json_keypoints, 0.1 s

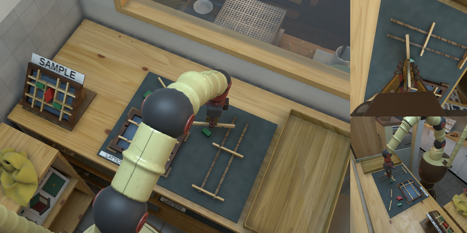R 632 73 110, -2 -2 -100, -86 -51 2, 7. Camera 77 -187 1352, 35 28 -89, 59 -81 -2
{"arm": {"points": [633.9, 74.8, 230.2, 643.6, 79.7, 109.9, 620.4, 65.8, 110.5]}}

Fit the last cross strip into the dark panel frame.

{"arm": {"points": [595.8, 130.0, 229.7, 598.3, 133.6, 109.3, 584.2, 119.0, 110.3]}}
